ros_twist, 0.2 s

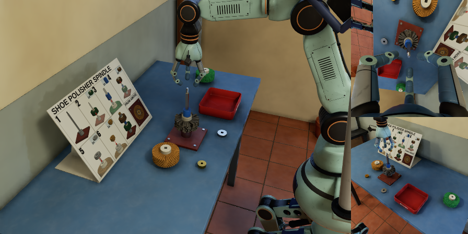R 479 81 267, 3 1 -100, 99 -12 2, 43, tips 0 -35 146, 23 13 145, -23 14 145. Camera 56 994 815, 37 -73 -58, -89 -46 0

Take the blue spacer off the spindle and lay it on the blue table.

twist: {linear: {x: 0.003, y: -0.022, z: -0.139}, angular: {x: 0.00, y: 0.11, z: -0.04}}
gripper: {position: 0.038}
thumb: {thumb_x: 0.000, thumb_y: 0.012, thumb_z: 0.000}
index: {index_x: 0.008, index_y: 0.003, index_z: 0.005}
middle: {middle_x: -0.005, middle_y: 0.002, middle_z: 0.005}
